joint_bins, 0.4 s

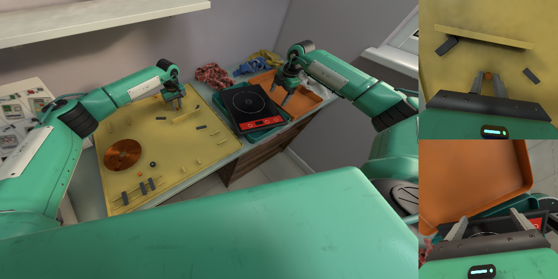R joints 68 61 -65 87 -101 95 109, 619 -470 885, 0 0 -100, -100 -7 0, 100. L joints 78 13 -85 64 -102 87 -109, 709 44 823, 1 0 -100, -34 94 0, 25. Torso joints 579. Base. Camera 125 -16 1357, 54 -11 -83, -20 -98 0

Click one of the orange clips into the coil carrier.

128 128 128 128 128 128 128 232 128 128 128 127 128 128 128 0 128 128 128 128
